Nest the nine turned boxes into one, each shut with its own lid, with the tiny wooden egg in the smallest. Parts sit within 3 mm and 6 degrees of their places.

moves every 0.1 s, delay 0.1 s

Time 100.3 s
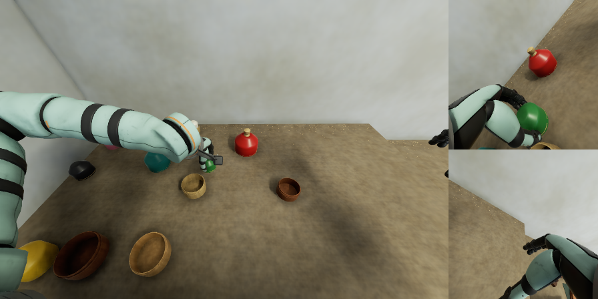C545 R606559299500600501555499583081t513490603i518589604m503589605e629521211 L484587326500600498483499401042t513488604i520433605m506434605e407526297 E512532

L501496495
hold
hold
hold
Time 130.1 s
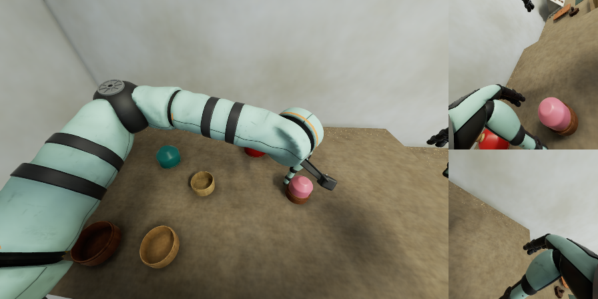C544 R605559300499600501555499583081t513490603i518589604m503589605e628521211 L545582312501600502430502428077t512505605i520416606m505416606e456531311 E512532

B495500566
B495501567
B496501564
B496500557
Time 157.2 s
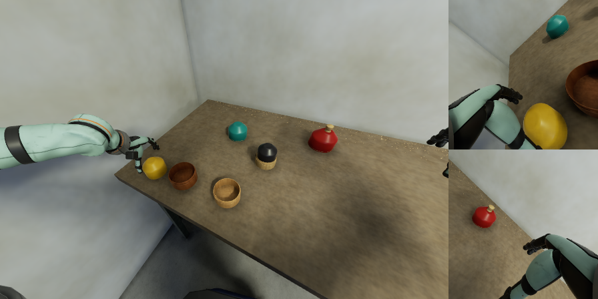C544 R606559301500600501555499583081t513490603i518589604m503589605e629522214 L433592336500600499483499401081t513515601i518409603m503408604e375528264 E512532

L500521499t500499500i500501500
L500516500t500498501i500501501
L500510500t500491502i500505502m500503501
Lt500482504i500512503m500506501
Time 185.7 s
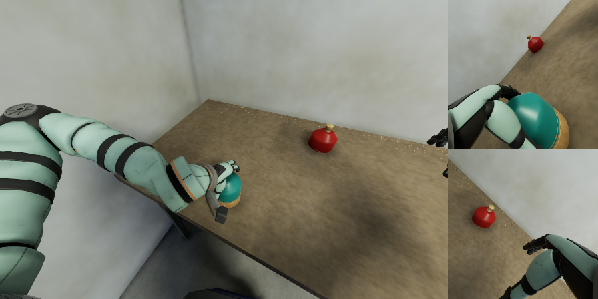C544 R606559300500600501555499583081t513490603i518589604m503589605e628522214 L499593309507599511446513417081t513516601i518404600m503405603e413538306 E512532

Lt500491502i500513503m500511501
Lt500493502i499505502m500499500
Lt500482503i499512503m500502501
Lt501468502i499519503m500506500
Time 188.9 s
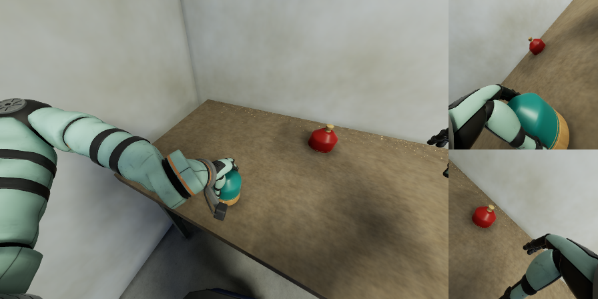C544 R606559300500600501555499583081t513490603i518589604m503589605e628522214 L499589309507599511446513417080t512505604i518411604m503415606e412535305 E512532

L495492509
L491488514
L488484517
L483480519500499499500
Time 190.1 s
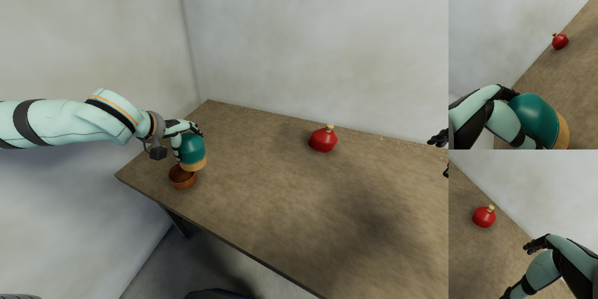C544 R606559300500600501555499583081t513490603i518589604m503589605e628522214 L472570326509599512448515416080t513505604i518411604m503415606e385527280 E512532

L476506495
L482513496
L489517497
L494515499
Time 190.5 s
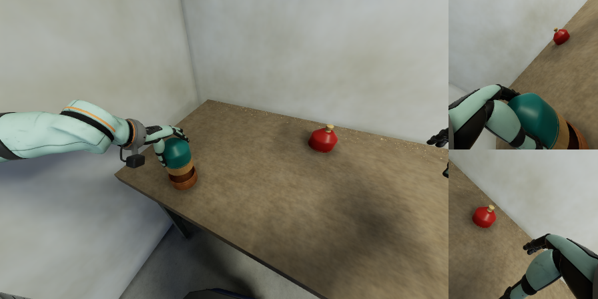C544 R606559301500600501555499583081t513490603i518589604m503589605e629522214 L462575325510599512449516416080t513505604i518411604m503415606e378527269 E512532

L498511499
L499505499
L500500498
hold
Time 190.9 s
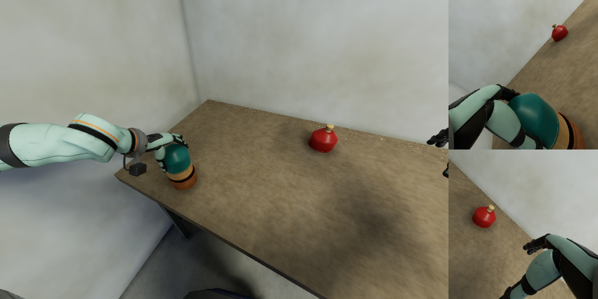C544 R606559301500600501555499583081t513490603i518589604m503589605e629522214 L461579325510599512449516416080t513505604i518411604m503415606e377528268 E512532

hold
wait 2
L501501500500500499500
L501504501
L501508500
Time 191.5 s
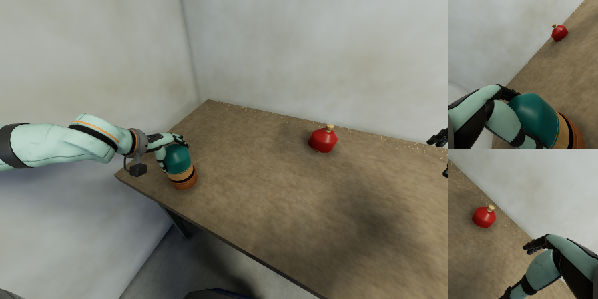C544 R606559301500600501555499583081t513490603i518589604m503589605e629522214 L461580325510599512449516416080t513505604i518411604m503415606e378528269 E512532

L501512500
L500516499t502468502i498526504m501514501
L500518499501500499500
L500515498
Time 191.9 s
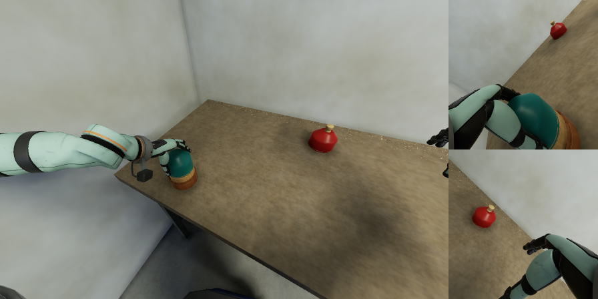C544 R606559301500600501555499583081t513490603i518589604m503589605e629522214 L462586326511599512449516416080t513506604i518411604m503415606e378530271 E512532

L499510498t501475503i498519504m501510500
L499505499t500492502i500506502m500503500
Lt499500500i501500500m500499500
Lt500501500i500500499m500499500
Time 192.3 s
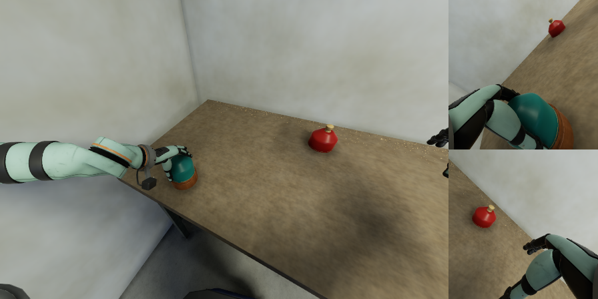C544 R606559301500600502555499583081t513490603i518589604m503589605e628522214 L462592326512598513449517416081t513507604i518410604m503415606e378532272 E512532

Li500499499m500499500
Lt500499500i500497498m500498499
Lt500502499i500495496m500494497
Lt500508496i500491494m501492497
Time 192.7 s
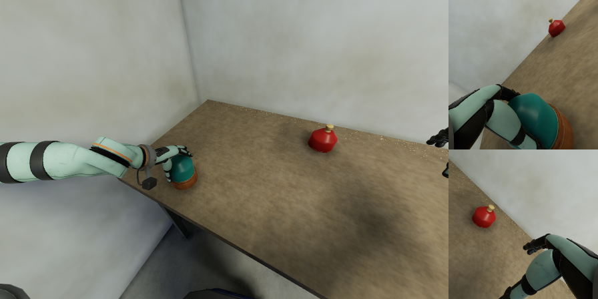C544 R606559301500600501555499583081t513490603i518589604m503589605e628522214 L462592326512598513449517416081t513511603i518407603m502413606e378532272 E512532

Lt499510495i500490492m501493497
Lt500504497i500490491
Li500499498
Lt500498501i500505503
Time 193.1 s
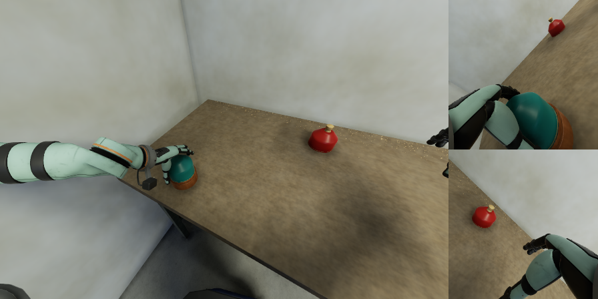C544 R606559301500600501555499583081t513490603i518589604m503589605e629522214 L462592326511599513449517416081t513519599i518398597m503405603e378533272 E512532

Li500508506
L500498499
hold
hold
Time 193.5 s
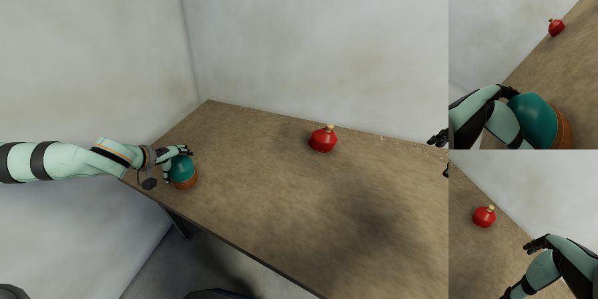C544 R606559301500600501555499583081t513490603i518589604m503589605e629522214 L462592326511599513449517416081t513517600i518404600m503405602e378532272 E512532

hold
hold
R498502506t500505501i500495501m500494500 L499490498
R497505515t500511501i500489501m500489500 L499480499
R495507525t500511501i500488501m500488500 L498470502500499501500
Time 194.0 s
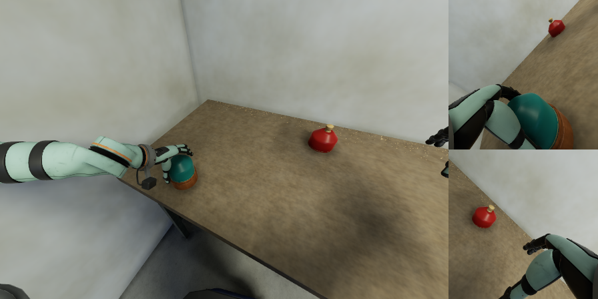C544 R605560302500600501555499583081t513491604i518588605m503588605e628521215 L462590326511599513449517416081t513517600i518405601m503405602e378532271 E512532

R493508533t500512500i500489500m500488500 L495462506499496501500
R492509541t500511500i500489500m500488500 L488462511498491501500
R492509546t500503500i500499500m500499500 L482466515497487501500
R491507548t501514499i500492499m500495499 L479474516496484501500
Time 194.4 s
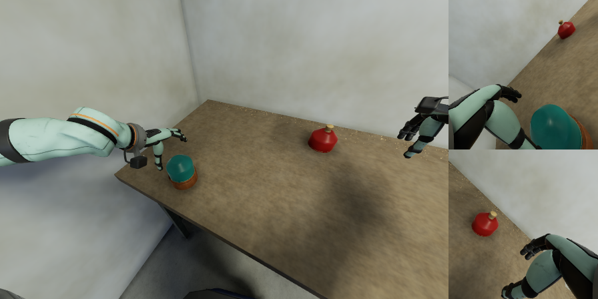C544 R603564317500600501556500583055t513505605i518572606m503573605e626521230 L459576329509599512455515412081t513517600i518405601m503404602e378528268 E512532

R490506547t500504500i500497500m500496500 L478481515496483501500
R489505547i500496500 L478486513496483502500
R489506547t500508499i500494500m500496500 L478488511496482502500
R489508547t500499500i500499500m500499500 L478488508496482502500
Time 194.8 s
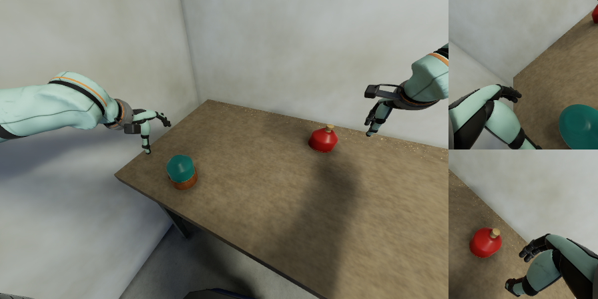C544 R599567338499600500556500583043t513512605i518568605m504568605e618522250 L449567335505600507478508403081t513517600i518405601m503404602e378526268 E512532

R490510544i500501500 L478487505496483502500
R492515538502501499500 L479487501497484502500
R494518531 L481487499497486502500
R496518518501500499500 L486488498498489502500
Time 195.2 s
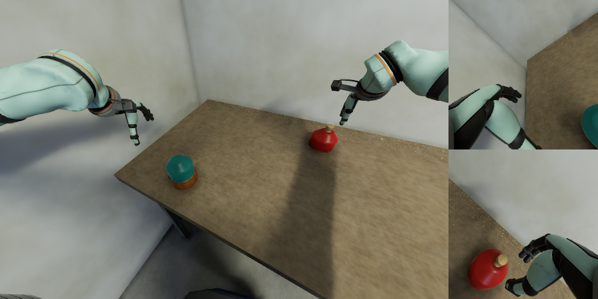C544 R594573358500600500556500583041t513513604i518567605m504567605e607527266 L439562338502600502504502400081t513517600i518405601m503404602e379525268 E512532

R498514508 L492489497499493501500
R500508502 L496493497499497501500
hold
hold
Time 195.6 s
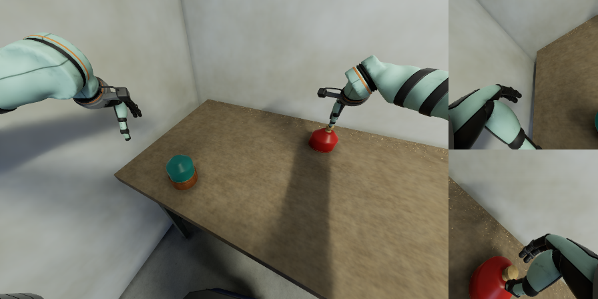C544 R593580364500600501556499583042t513512604i518567605m504567605e603531271 L434558337500600499516499401081t513517600i518405601m503404602e379524268 E512532

hold
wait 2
R502498498 L501498498500499500500
L502498498
hold
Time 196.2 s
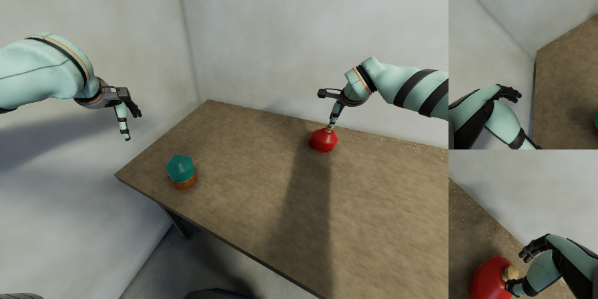C544 R594580364501600501556499583042t513512604i518567605m504567605e603531271 L434558337500600499517499401081t513517600i518405601m503404602e379524268 E512532

hold
hold
R500507499t500501500i500499500
R501515499t500506500i500496500m500498500
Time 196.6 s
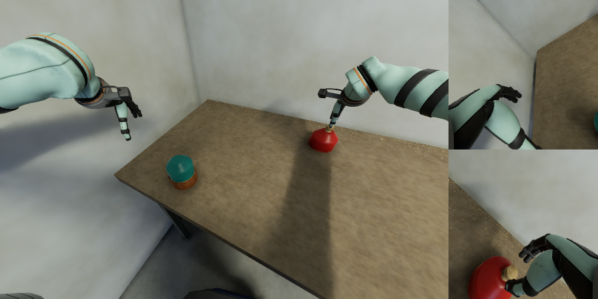C544 R594580364501600501556499583042t513512604i518567605m504567605e603531271 L435558337500600499517499401081t513517600i518405601m503404602e379524269 E512532

R501517499t500502500i500498500
R500514499t500504500i500497500
R500508499t500510498i500493499m500496499
Rt500501500i500498500m500499500
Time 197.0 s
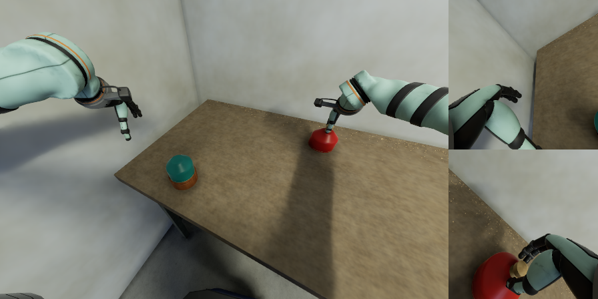C544 R594587364501600501556499583036t513516605i518564605m504565605e603535272 L434558337500600499517499401081t513517600i518405601m503404602e379524268 E512532

Rt500498500i500501500
Rt500500501i500498501m500498501
Rt500503500i500495500m500496500
Rt500504500i500494500m500495500
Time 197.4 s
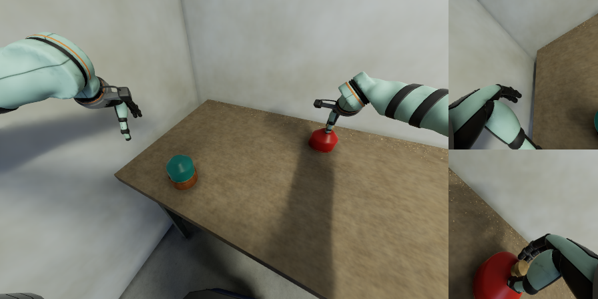C544 R594588364501600501556499583031t513518604i518561606m504563605e603535272 L434558337500600499517499401081t513517600i518405601m503404602e379524269 E512532

Rt500505500i500493500m500495500
Ri500494500m500495500
Rt500504500i500494500m500495500
Rt500499500i500493500m500495500
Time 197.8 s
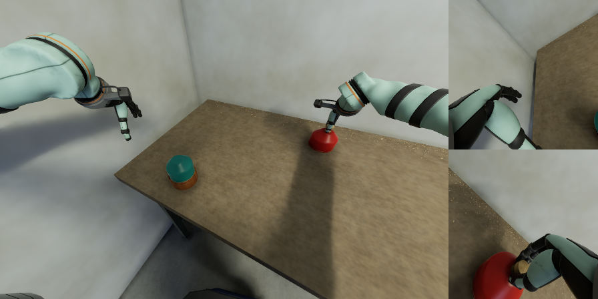C544 R594588364501600501556499583020t513523605i518553606m504556605e603535272 L434558337500600499517499401081t513517600i518405601m503404602e379524269 E512532

Ri500493500m500495500
Ri500499499m500495500
R500499498m500495500
Rm500495500
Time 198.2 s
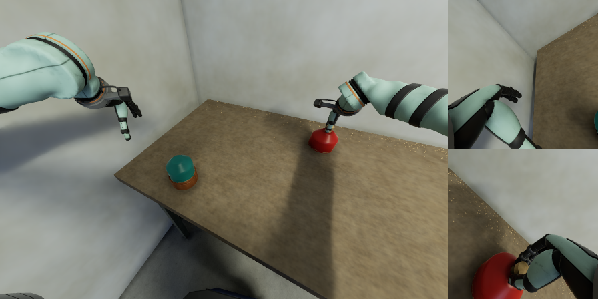C544 R594588364501600501556499583017t513520605i518549606m504551605e603535272 L434558337500600499517499401081t513517600i518405601m503404602e379524269 E512532

Rt500503500i500498500m500499500
Rt500510498i500494499m500499499
R500497498t501516496i499490497m500497498
R500491499t501518495i499489496m500495497
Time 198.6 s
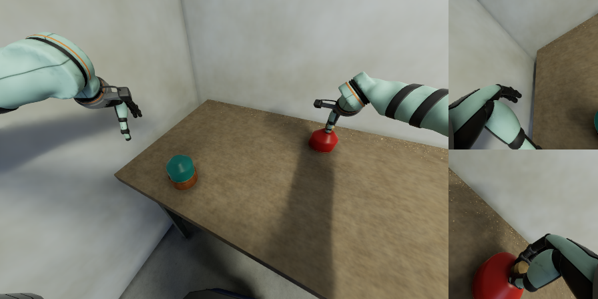C544 R594588364501600501556499583014t513522605i518548605m504550606e603535272 L434558337500600499517499401081t513517600i518405601m503404602e379524269 E512532

R500484499t501513496i499491496
R500482498t500511497i500492497
R501483497
R501488498
